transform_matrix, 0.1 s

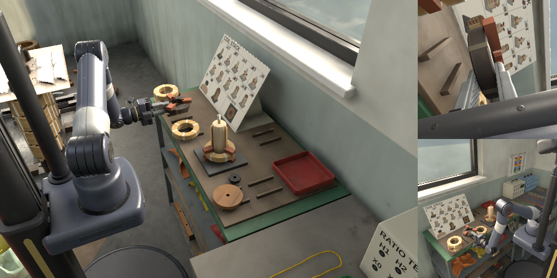R 392 411 92, 100 -2 -2, 2 2 100, 24. Base. Camera 119 -799 881, 28 73 -62, 92 -39 -4
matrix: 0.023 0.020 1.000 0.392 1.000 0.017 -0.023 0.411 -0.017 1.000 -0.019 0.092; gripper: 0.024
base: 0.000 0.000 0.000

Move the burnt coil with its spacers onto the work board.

matrix: 0.000 0.005 1.000 0.389 1.000 0.008 0.000 0.421 -0.008 1.000 -0.005 0.055; gripper: 0.011
